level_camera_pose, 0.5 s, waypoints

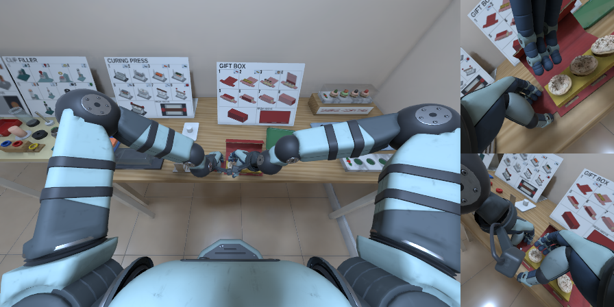R 9 517 305, -41 91 -10, -17 3 99, 60, tips 13 3 104, 18 75 105, 4 76 105, -10 75 103. L -42 591 355, 21 98 3, -4 4 -100, 40, tips 12 -13 104, 18 -65 105, 3 -66 105, -11 -66 102. Base. Head 0 54. Camera 607, 0 81 58, 100 0 0
R502629326459591490483503599060t500500500i500500500m500500500r500500500 L490648339521598503496504400040t500500500i500500500m500500500r500500500 B500500500 E500500

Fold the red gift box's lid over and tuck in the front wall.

R502621344458590493490503599060 L490650338521598500496501400046m499488503
